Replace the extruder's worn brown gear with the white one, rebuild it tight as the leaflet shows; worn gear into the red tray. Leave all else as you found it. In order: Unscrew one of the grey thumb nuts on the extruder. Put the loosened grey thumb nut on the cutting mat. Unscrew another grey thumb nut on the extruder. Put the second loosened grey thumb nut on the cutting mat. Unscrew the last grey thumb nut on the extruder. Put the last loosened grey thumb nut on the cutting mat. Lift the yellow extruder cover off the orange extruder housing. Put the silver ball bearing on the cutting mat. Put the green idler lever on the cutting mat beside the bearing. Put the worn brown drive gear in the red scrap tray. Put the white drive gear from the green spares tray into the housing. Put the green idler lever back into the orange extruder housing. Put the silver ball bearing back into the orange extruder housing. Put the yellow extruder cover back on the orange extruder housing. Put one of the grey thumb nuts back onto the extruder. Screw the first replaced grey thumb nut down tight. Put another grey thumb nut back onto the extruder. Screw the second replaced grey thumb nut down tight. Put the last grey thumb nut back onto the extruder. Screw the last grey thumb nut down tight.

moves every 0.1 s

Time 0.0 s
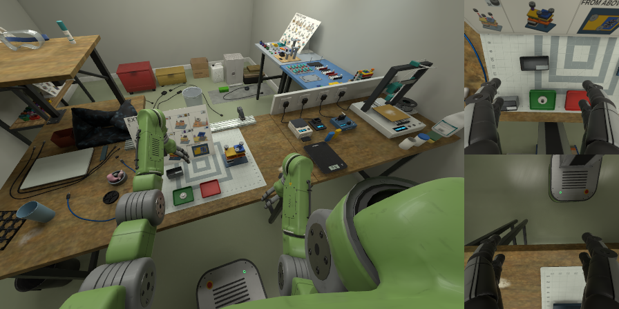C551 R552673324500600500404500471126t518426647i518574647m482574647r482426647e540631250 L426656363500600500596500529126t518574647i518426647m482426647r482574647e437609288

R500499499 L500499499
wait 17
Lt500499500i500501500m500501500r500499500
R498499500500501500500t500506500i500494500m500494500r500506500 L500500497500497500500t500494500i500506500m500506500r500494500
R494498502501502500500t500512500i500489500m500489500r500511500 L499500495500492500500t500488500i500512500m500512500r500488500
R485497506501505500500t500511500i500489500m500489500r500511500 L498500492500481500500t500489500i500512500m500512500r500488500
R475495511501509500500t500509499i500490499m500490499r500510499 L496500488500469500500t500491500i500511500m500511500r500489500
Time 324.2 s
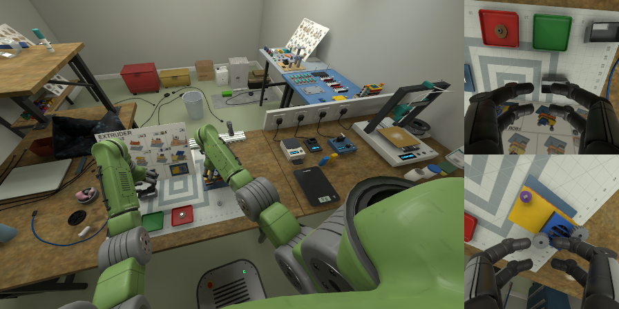C551 R480672353511599490567500574029t518478630i518523631m482522631r482478630e516608295 L401664334504600501404504473022t518519631i518481631m482481631r482519631e430622265

hold
hold
Rt500504500i500497499m500497500r500502500
R500500499500501500500t500506500i500495499m500495500r500505500
Ri500495500m500495500
Rt500503500i500495500m500495500r500505500
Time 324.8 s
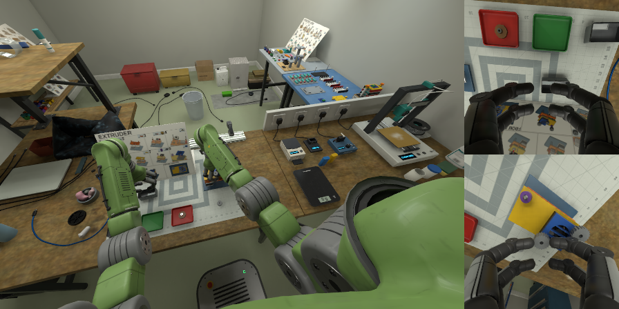C551 R480672353511599489568500574020t518483631i518519631m482517631r482483630e515608295 L401664334504600501404504473022t518519631i518481631m482481631r482519631e430622265

R501499498500501500500t500498500i500499500m500499500r500501500
R501499498500502500500t500500498i500496498m500497498r500503498
R501500498500506500500t500501498i500495497m500496498r500503498
R500500498500514500500t500503499i500494497m500495498r500505498
R497500496500533500500
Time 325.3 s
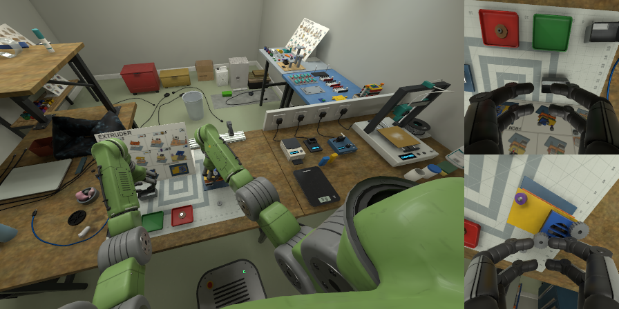C551 R480672353510599488579500562019t518482630i518517629m482512629r482487628e516609295 L401664334503600501404504473022t518519631i518481631m482481631r482519631e429622265

R494500495500551500500t500504499i500494499m500497499
R493500496500559500500t500504498i500493498m500497499r500503499
R493500497500561500500t500504498r500503499
R493500499500562500500t500505498i500491497m500497499r500503499
R492500501500562501500t500507497i500489496m500496498r500504499
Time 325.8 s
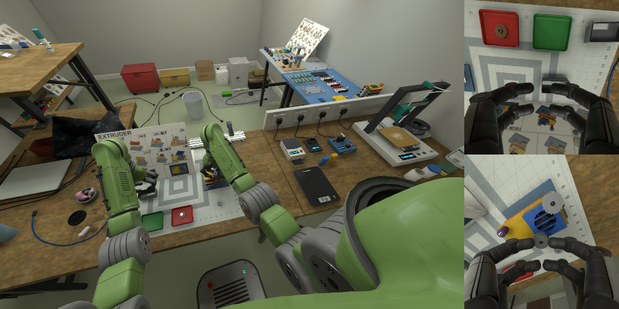C551 R475672352494599486592500460018t518483630i518517630m482508628r482491627e518617295 L401664334503600501404504473022t518519631i518481631m482481631r482519631e429622265

R493500503500562501500t500508497m500495498r500504499
R494501504500562501500i500488495
R496501505500562500500t500506497i500490496m500500501r500501500
R497501506499561500500t500504498i500492497m500502501r500498501
R499501507500561501500i500494498m500503502r500497502
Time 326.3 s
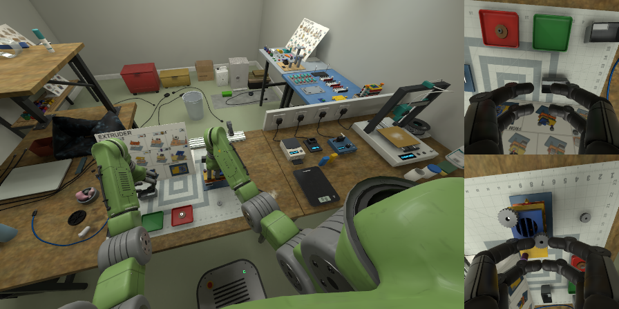C551 R473672356485599499504500400017t518484631i518517631m482507628r482492628e520626292 L401664334503600501404504473022t518519631i518481631m482481631r482519631e429622265

R500501507500562501500t500503498i500495498m500503501r500496501
R502501507500562501500i500496499m500503502r500497502
R504501506500561500500t500502499m500503501r500497501
R506501505500561500500
R507501504501562500500r500499500
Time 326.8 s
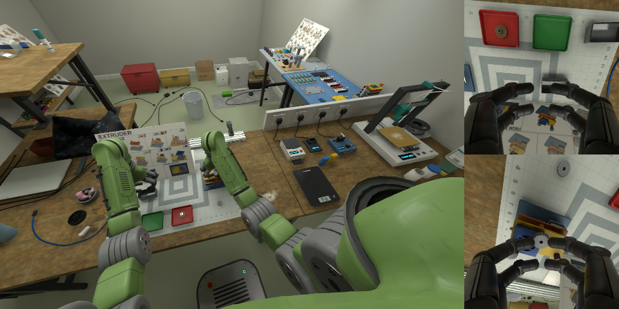C551 R475672360492599514412499453018t518483630i518517631m482511629r482488630e520631289 L401664334503600501404504473022t518519631i518481631m482481631r482519631e429622266

R508501502501562500500t500504498i500495498m500499499r500502499
R509501501500562500500t500506497i500493497m500496498r500504498
R509501499500562500500t500507497i500491496m500494497r500506497
R509501497500562499500i500490496
R508501495500562499500
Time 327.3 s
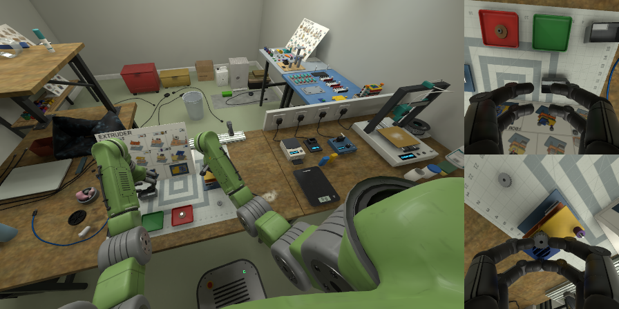C551 R479672360509599513419500559018t518483630i518517631m482507627r482493627e517632291 L401664334503600501404504473022t518519631i518481631m482481631r482519631e429622266

R507501493500562499500t500506497i500491496m500500501r500500501
R506501492500562499500t500505497i500493497m500502501r500498501
R505501492500558499500t500504498i500494498m500503502r500497502
R503501495500538499500i500494498m500503501r500497501
R504501497500516499500t500503499i500495499m500503501r500497501
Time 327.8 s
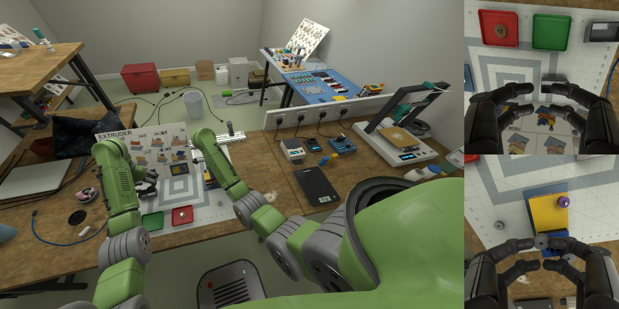C551 R481672357517599501495500600018t518483631i518517630m482509629r482490629e514630295 L401664334504600501404504473022t518519631i518481631m482481631r482519631e430622265

Ri500497500
R503501499
Rt500503498i500495499
Rt500504498i500494499m500499500r500501500
Rt500505498i500493498m500498499r500503499
hold
R503501499500500500500m500498499
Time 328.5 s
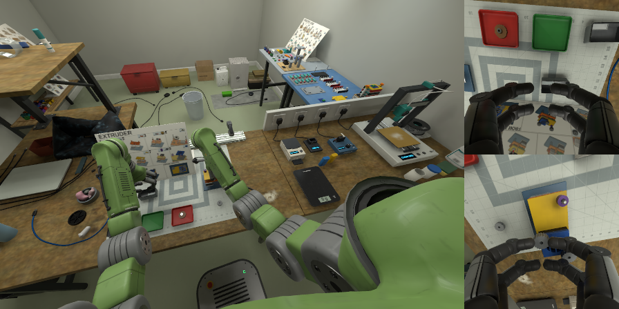C551 R481672357517599500496500600018t518483631i518517631m482509628r482491629e514629295 L401664334504600501404504473022t518519631i518481631m482481631r482519631e430622265

R503501499500504500500
R503501498500508500500i500494498r500499500
R503501498500510499500t500504498i500495499m500501501
R503501498500509499500t500503498m500502501r500498501
R502501498500506499500i500496499r500498501
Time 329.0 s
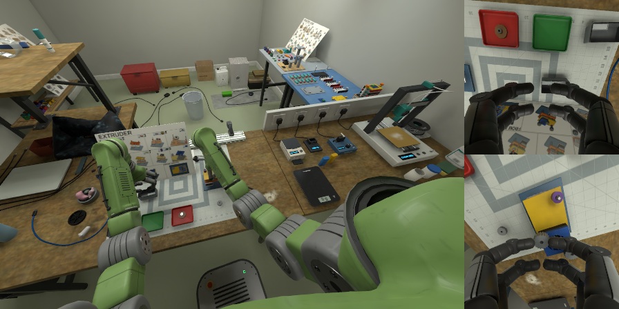C551 R481672356517599498511500599018t518483631i518517631m482510629r482490629e514629295 L401664334504600501404504473022t518519631i518481631m482481631r482519631e430622265

Rm500502501r500498501
R502501499
Rt500504498i500494498m500499500r500501500
Rt500505498i500493497m500498499r500502499
Ri500492497r500503499
Rm500498499
Rr500501499
R501499499500500500500i499493497 L501497499
hold
